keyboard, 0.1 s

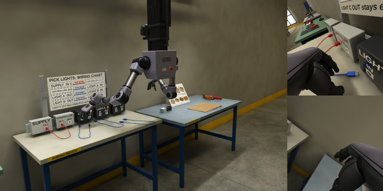R 84 433 2578, 0 100 0, -68 0 73, 96, tips 15 -12 123, 26 105 124, 5 106 125, -16 106 122, -40 102 103. L -562 578 2005, -17 97 20, 76 0 65, 33, tips 15 -23 125, 23 -71 125, 5 -71 125, -11 -40 66, -27 -38 60. Base. Camera 677, -1 19 98, 100 3 0

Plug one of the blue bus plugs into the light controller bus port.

L> a5 f6 s3 e3
